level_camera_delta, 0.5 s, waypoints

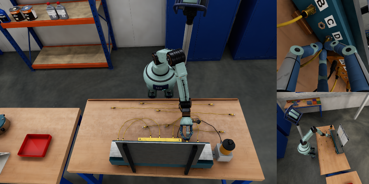R 222 1248 558, -6 47 -88, -88 -44 -18, 5, tips 0 -10 146, 10 6 146, -10 5 146. Base. Camera 1310, -8 78 62, 100 10 0

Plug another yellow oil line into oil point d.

R499500497500500500495t500503499i497498499m503498499
